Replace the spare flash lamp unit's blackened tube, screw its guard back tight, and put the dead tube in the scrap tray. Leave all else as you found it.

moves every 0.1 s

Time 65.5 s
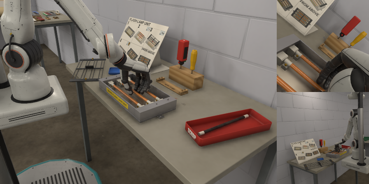C527 R495615487510599501576491564015t522548676i531585678m506584678r482583672l461585655e401478464

Rr500502500
hold
hold
Rt499506500i500494500m500495500r500495500l501495500
hold
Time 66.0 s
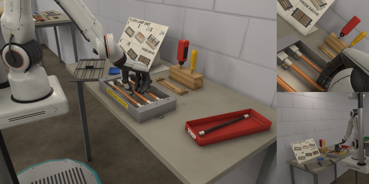C527 R495615487510599501576491564011t522550677i530582679m506581678r482582673l461585655e401478464

Rt499500500i500494500m500495500l500495500
Ri500499499m500495500r500495500l500495500
R499501499t500506498i500495498m500499499r500493500l500494500
R499501499t501512497i500495498
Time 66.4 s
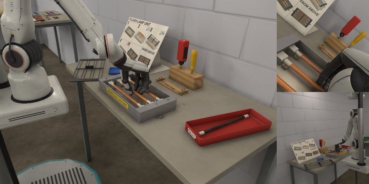C527 R494615487510599502576491564009t521549677i530581678m506579678r482575673l461578655e401478464

R499501500t501516496i499492498m500499499r500497500
R499501500m500497499
Ri499491497r501498499
R500502500r501497499
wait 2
R500501499
R499500499
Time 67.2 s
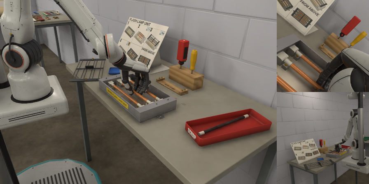C527 R494615487510599501576491564008t522551677i530581679m506579678r482575673l461577655e401478464

R499498500
R500497500
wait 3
R500499499t500507498i500496499m500499499r500499499
Rt500501500i500500501m500500501r500501500
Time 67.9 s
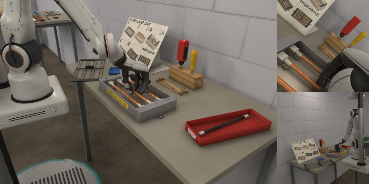C527 R494615487510599502576491564008t522550677i530581679m506579678r482575673l461577655e400478464

R500500499t500499500i500501500m500501500l500501500
Rt500498500i500501500m500502500r500502500l500502500
Rt500498499i500502499m500503499r500502500l500503500
Rt500497500i500503500m500503500r500503500l500504500
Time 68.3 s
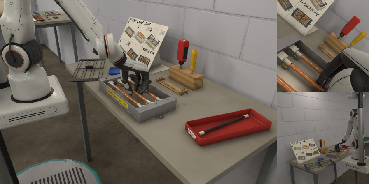C527 R495615486510599501576491564013t522548677i530583679m505582678r482577673l461579655e401478464

Rt500496500i500505499m500506500r500510500l500509500
Rt500498500r500510500l500510500
Ri500502500m500503500
Rt500501500
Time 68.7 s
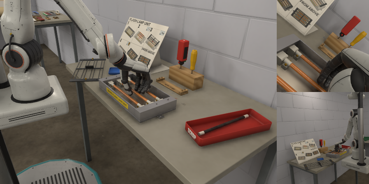C527 R495615486510599501576491564021t522545677i530587679m505587678r482588673l461590655e401478464

Ri500499500
Rt499501500
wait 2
R500485500
R500470501
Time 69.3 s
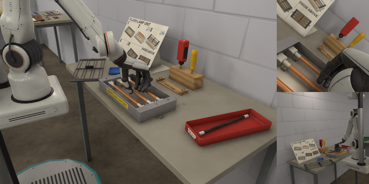C527 R495611487510599502577491564019t521546677i530586678m505587678r482588673l461590655e399478464

R500457502500501500500
R500453505500502501500
R498458512500506501500
R496468518500509500500
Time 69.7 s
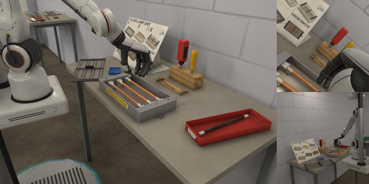C527 R494593490510599501581491558019t521546677i530586678m505587678r482588673l461590655e382477465

R494473521500510500500
R494476521500510500500
R493483518500509500500
R493489516500508501500
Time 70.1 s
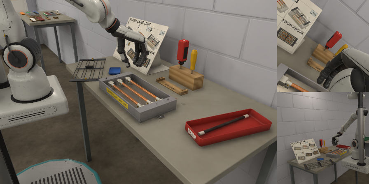C527 R491584499510599499588492546019t521546677i530586678m505587678r482588673l461590655e370478464

R492490515501508501500
R493490515501508500500
R493489515500508500500
R492492515500508500500
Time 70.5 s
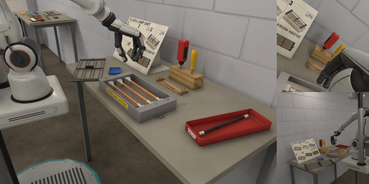C527 R488580505510599498593492535019t521546677i530586678m505587678r482588673l461590655e364480459

R491496515500509500500
R489500514500509500500
R490501514500508500500
R490502514500508500500
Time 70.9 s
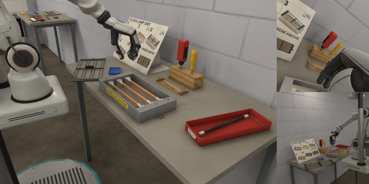C527 R484580511510599496597491522019t521546677i530586678m505587678r482588673l461590655e362481454

R490502513500508501500
R488502514500509501500
R486504518500512500500
R483507521500515500500
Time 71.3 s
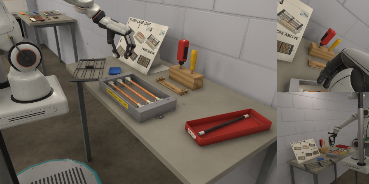C527 R478581518509599495599491506019t521546677i530586678m505587678r482588673l461590655e365480450

R482508522500516500500
R478509526500518501500
R473510530500522501500
R471511533500524501500
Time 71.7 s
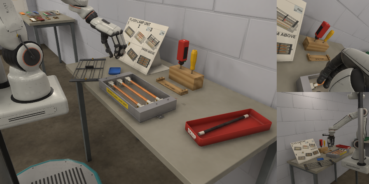C527 R467585530508599492596490475019t521546677i530586678m505587678r482588673l461590655e377478454

R470512534500525502500
R470513534500525503500
R470514536500526503500
R469515536500527503500
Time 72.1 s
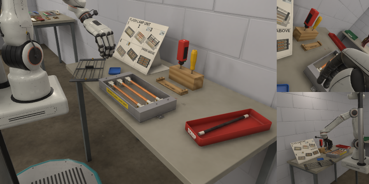C527 R454590545505599490579490440019t521546677i530586678m505587678r482588673l461590655e389477476

R469514535500526502500
R469514535500526502500
R469513535501526503500
R470512535501526503500
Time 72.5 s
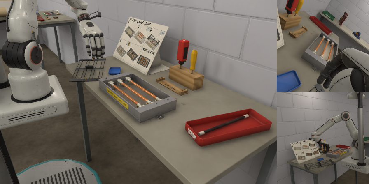C527 R440595561501599489550490414019t521546677i530586678m505587678r482588673l461590655e394484500

R469512537501527503500
R468515537501526503500
R468519535501524502500
R475523527502518502500
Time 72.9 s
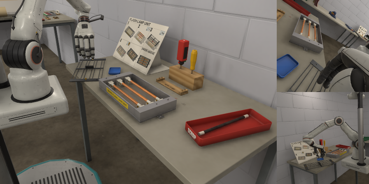C527 R427602576497599489514489402019t521546677i530586678m505587678r482588673l461590655e396497520

R486525515502510503500
R495518504502504503500
hold
hold
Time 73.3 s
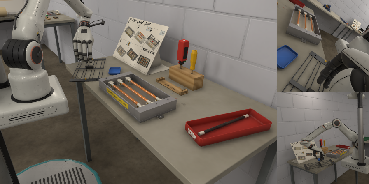C527 R424608579495599490508490401019t521546677i530586678m505587678r482588673l461590655e397502526

R500499499
hold
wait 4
R500499498
hold
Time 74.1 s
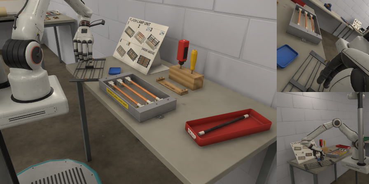C527 R424608579494599491508491401019t521546677i530586678m505587678r482588673l461590655e397502526

hold
R500501499r500499499
R499512499500501500500t500498500i500503500m500503500r500502499l500503500
R498524499500502500500
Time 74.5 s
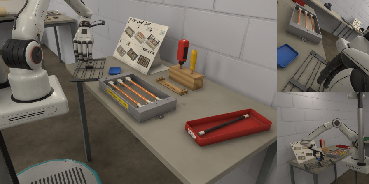C527 R424610579494599491508491401020t521546677i530587678m505587678r482587672l461590655e397502526

R499525498500502500500m500502500
R500518498
R500508498
hold
